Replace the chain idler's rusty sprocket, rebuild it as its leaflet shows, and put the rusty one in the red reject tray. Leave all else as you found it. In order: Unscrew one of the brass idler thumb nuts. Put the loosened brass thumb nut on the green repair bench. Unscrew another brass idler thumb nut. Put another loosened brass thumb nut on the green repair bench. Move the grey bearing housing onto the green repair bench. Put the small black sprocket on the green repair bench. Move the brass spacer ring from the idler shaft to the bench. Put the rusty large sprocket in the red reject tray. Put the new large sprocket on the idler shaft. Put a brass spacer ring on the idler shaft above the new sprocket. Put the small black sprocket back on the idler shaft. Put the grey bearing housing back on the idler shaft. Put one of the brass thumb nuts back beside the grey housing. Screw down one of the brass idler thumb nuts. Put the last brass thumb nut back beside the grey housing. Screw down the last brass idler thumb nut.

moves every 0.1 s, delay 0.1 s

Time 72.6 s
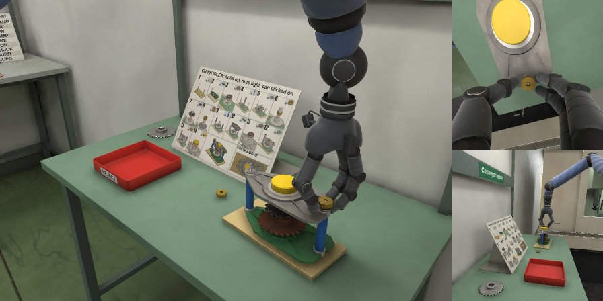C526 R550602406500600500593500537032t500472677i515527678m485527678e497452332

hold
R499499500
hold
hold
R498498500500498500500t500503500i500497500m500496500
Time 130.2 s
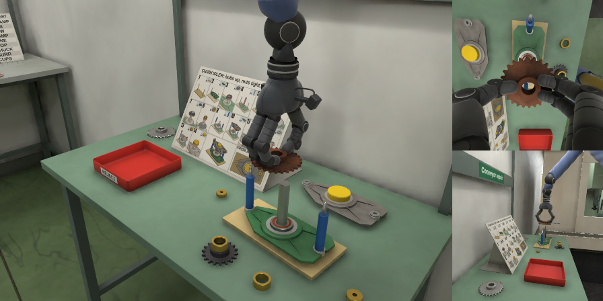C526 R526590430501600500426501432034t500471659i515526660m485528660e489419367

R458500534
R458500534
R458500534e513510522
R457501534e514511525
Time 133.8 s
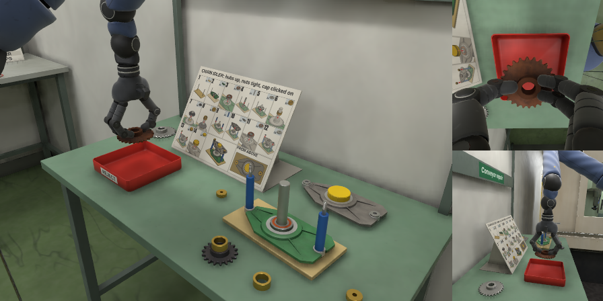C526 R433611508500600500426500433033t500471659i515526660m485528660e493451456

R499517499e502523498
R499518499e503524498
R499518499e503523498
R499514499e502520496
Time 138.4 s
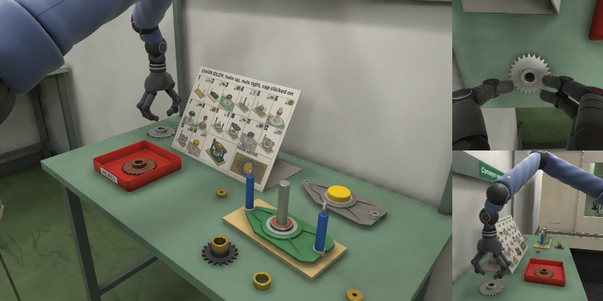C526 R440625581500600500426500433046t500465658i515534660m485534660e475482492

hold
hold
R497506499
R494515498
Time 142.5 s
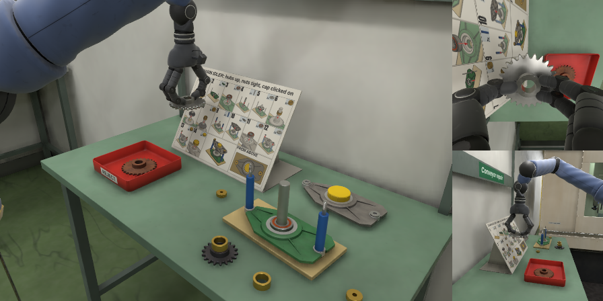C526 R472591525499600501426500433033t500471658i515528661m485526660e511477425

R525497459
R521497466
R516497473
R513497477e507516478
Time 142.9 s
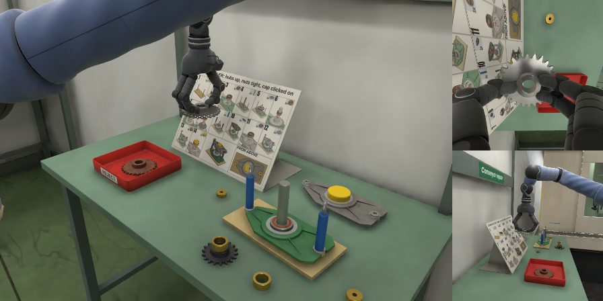C526 R483591507499600502426500433033t500471658i515528661m485526660e520491405

R513497477e503507477
R514497477e500501476
R514497476e497495475
R513498476e495490474
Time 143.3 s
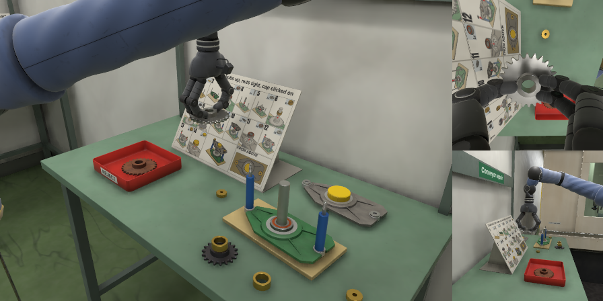C526 R489591498499600501426500433033t500471658i515528661m485526660e522496394

R512498476e491482474
R515499472e485471469
R520499465e476457464
R523498459e472456461
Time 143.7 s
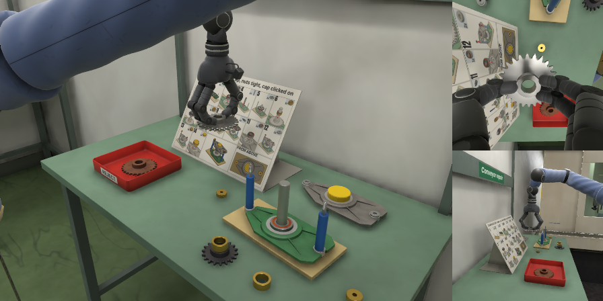C526 R496592487499600500426500433033t500471658i515528660m485526660e518487382

R524496455e475470458
R524496454e480484457
R526496453e480488459
R527496454e480489462
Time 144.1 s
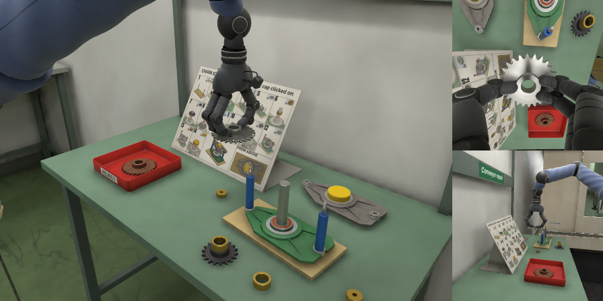C526 R507592468499600501426500433033t500471658i515528660m485526660e507473363

R527497454e480490465
R526497455e480490469
R525497455
R525497454
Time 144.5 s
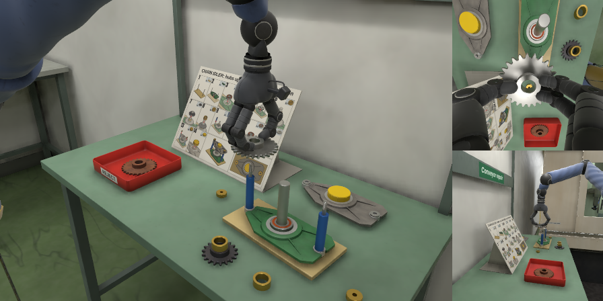C526 R519593448499600501426500433033t500471658i515528660m485526660e498469347

R524498456
R521499462e489501481
R516503472e498511484
R510508482t500510496
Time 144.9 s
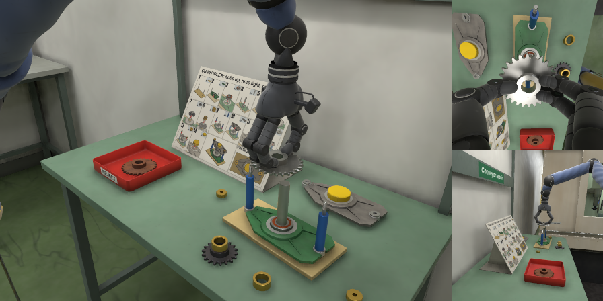C526 R529593430499600501426500433033t500471658i515528660m485526660e489466335

R505512492
R501511498
R498505500
R498499500
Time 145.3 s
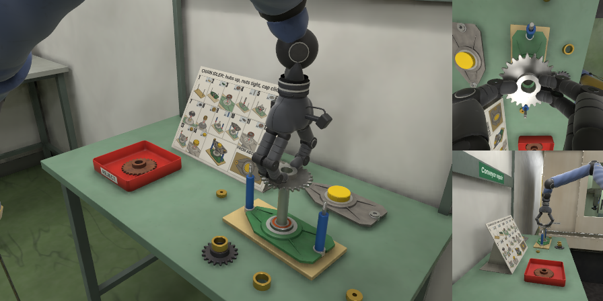C526 R533599425499600501426500433033t500471658i515528660m485526660e490470332

hold
hold
hold
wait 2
R499497501
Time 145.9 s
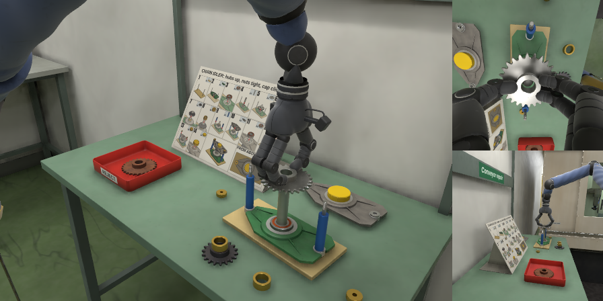C526 R533599425500600500426500433033t500471658i515528660m485526660e490470332

hold
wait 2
R498497501t500510497i500487493
R498498503
R498500503
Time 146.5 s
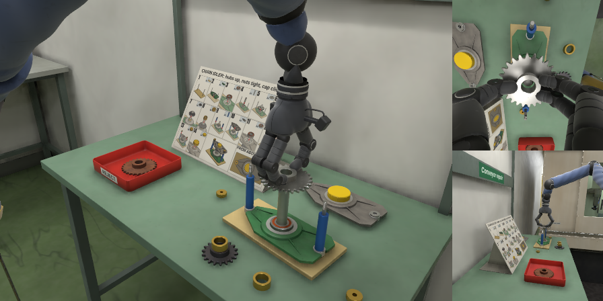C526 R533600425500600500426500433033t500471659i515528660m485526660e491470333

R499502501
R499502500
R499501499
R499501500
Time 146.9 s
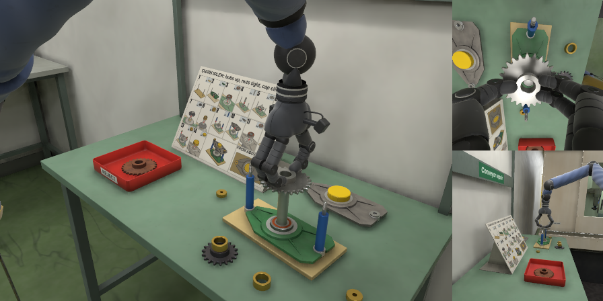C526 R532601426500600500426500433033t500471659i515528660m485526660e492471333

R499501500
R499500500
hold
hold
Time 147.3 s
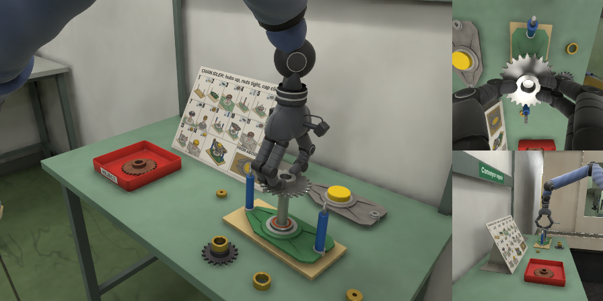C526 R532603426500600500426500433033t500471659i515528660m485526660e492472333

R499504501
R499513501
R499521500
R499525499
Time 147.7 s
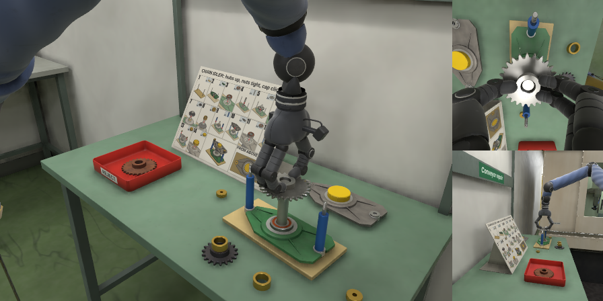C526 R532606426500600500426500433033t500471659i515528660m485526660e494473334

R499526499
R500525498
R500525499
R499523500e513518507
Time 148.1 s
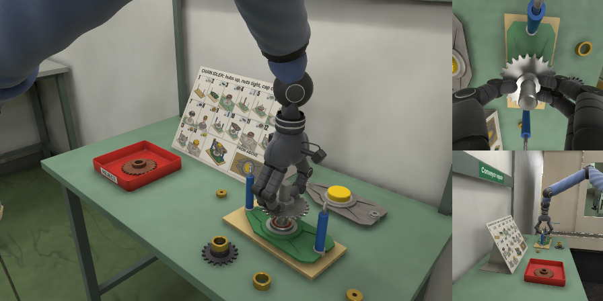C526 R533619425499600500426500433033t500471659i515528660m485526660e498478337

R499517500
R499511499
R499504499
hold
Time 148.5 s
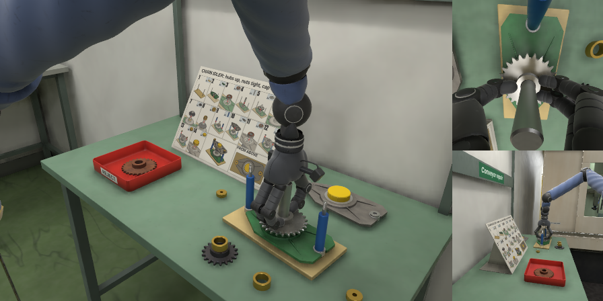C526 R533628425499600500426500433033t500471659i515528660m485526660e502483338

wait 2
R500501500t500506498i500494497m500496498
R500502500t500499500i500499500m500499500
R499501500t500498500i500501500m500501500
R499499500t500497500i500503500m500503500
R500491500t500496500i500504500m500504500
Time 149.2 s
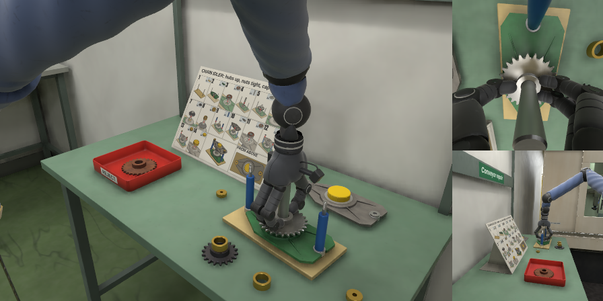C526 R533628425500600500426500433035t500470659i515528660m485526660e502483338

R500480500t500495501i500505500m500507500
R499466500t500497500i500503500m500506500
R498456500m500504500
R498450500m500501500
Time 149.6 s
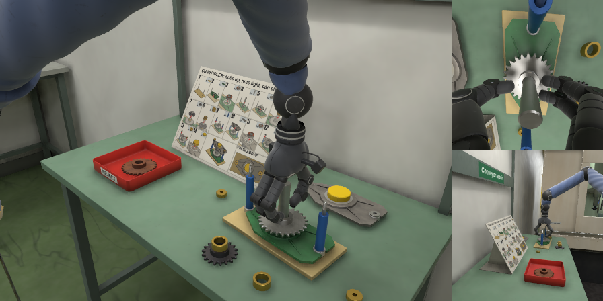C526 R533620425500600500426500433046t500465659i515533660m485533660e499479336

R498449500e485483493
R499452499e486485494
R498457496
R493468485
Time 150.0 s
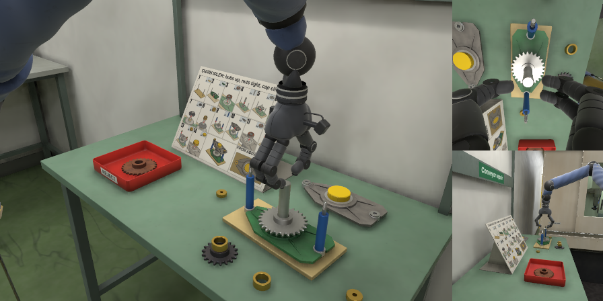C526 R533599425500600501426501433046t500465659i515534660m485534660e491470332

R488479473
R484492463
R482502458
R482508455
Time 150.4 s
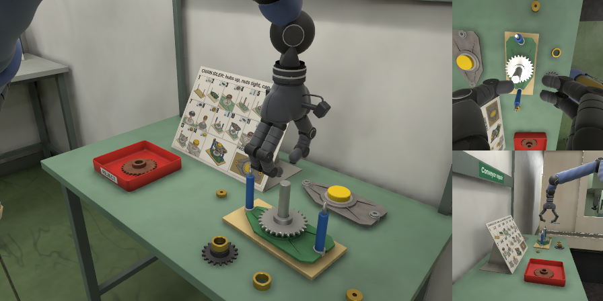C526 R528590415500600501426500433046t500465659i515534660m485534660e479464323

R483511455e475505471
R484520462e484510476
R487530470e495514483
R491540479e507519490
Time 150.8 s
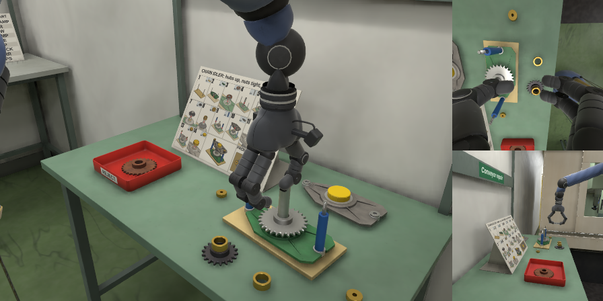C526 R521596396500600501426501433046t500465659i515534660m485534660e468466310

R493546486e515523495
R495546492e519523499
R496540496e520522502
R498530499e518519503
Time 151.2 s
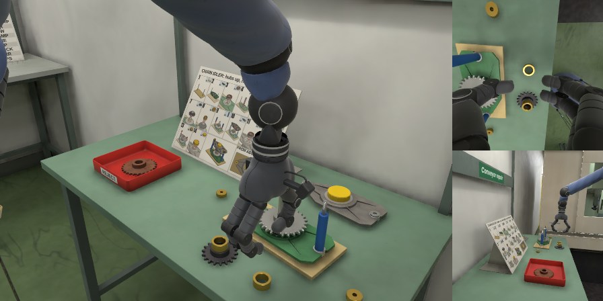C526 R518616389499600501426500433046t500465659i515534660m485534660e471475306

R499520501e514514504
R499509501
hold
hold
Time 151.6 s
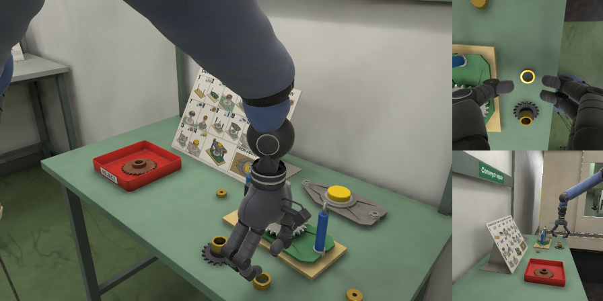C526 R518626388499600501426500433046t500465659i515534660m485534660e476480307

hold
hold
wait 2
R499499502
hold
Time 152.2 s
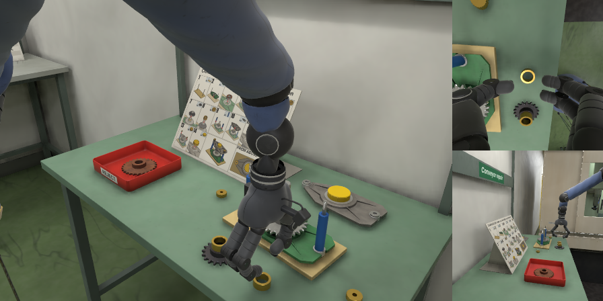C526 R518626388500600500426500433046t500465659i515534660m485534660e476480307

hold
hold
R499507501
R500515501
R500521502
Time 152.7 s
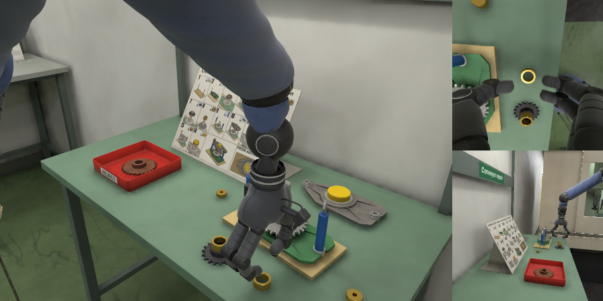C526 R518627388500600500426500433046t500465659i515534660m485534660e477481307

R500524502
R498522501e515517505
R498516500e511514503
R499508501e508508504
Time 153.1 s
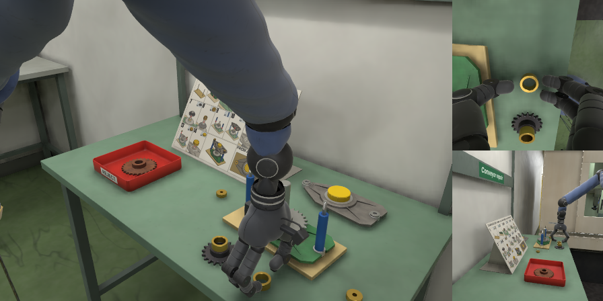C526 R518637389499600500426500433046t500465659i515534660m485534660e482486309

Re505505503
hold
hold
Rt500507500i500492500m500492500
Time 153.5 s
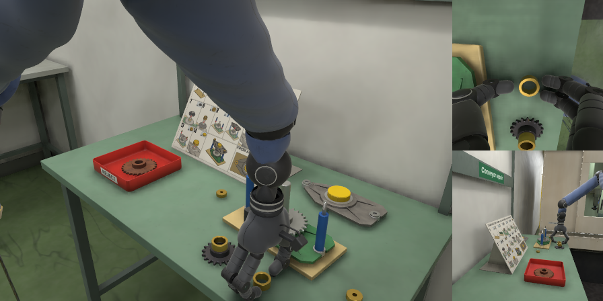C526 R518640389500600500426500433046t500465659i515534660m485534660e483487309

Rt500511500i500488500m500488500
Rt500511500i500488500m500488500
Rt500510500i500488500m500488500
Rt500497499i500500499m500500499
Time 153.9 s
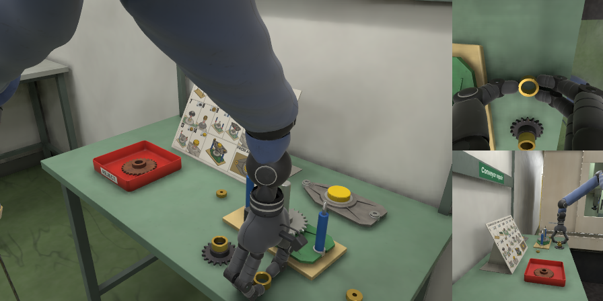C526 R518640389500600500426500433027t500474659i515524660m485523660e483487309

Rt500500497i500498498m500500498
Rt500504496i500496497m500498497
Rt500503498i500497498m500499499
Rt500505499i500495499m500497500
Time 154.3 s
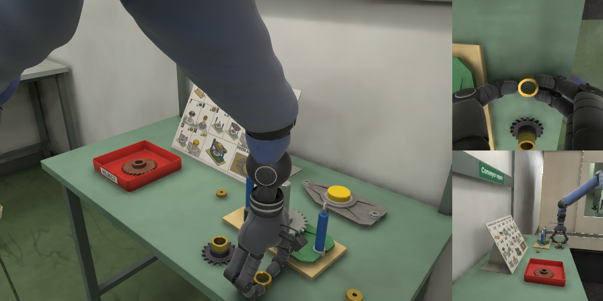C526 R518640389500600500426500433027t500473657i515524660m485523659e484488309

Rm500496500
hold
Ri500494498m500496499
hold
R499493500
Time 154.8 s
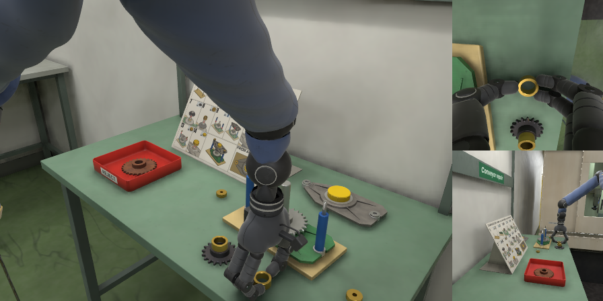C526 R518640389500600500426500433027t500473658i515523660m485522660e483487309

R499484501
R499471501
R500460502e486483497
R500451502t500506498m500496498e482480496
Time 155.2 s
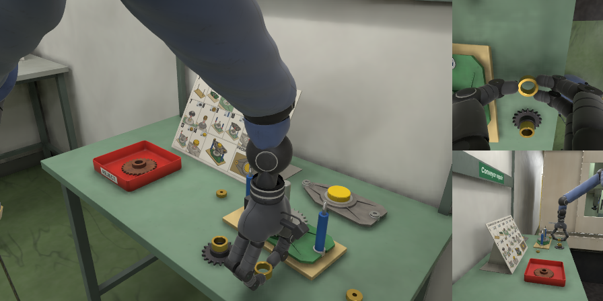C526 R518631389500600500426500433027t500473658i515523660m485522660e480483308

R500447503i500494497e480477498
R500445503t500507497i500493497m500495498e479475500
R501445505e481476502
R502447509e488488499
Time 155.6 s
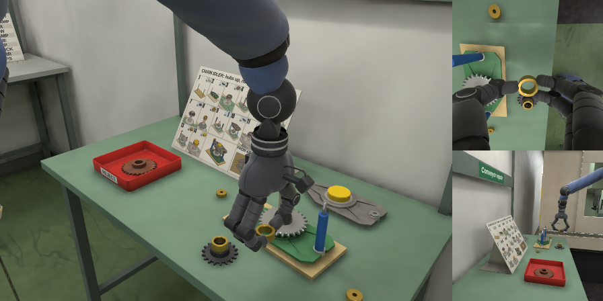C526 R519608390500600500426500433026t500474658i515523660m485522660e470472306

R504448513e496499498
R507456522e509502506
R511469533e522498520
R515481543499500500500e533497532
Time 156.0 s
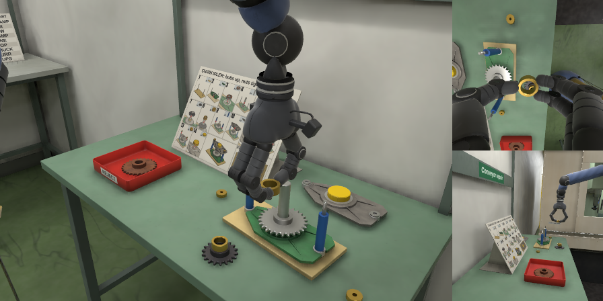C526 R521588397500600501426501433026t500474658i515523660m485522660e466469306

R518490552
R518498551
R515504543
R511510532
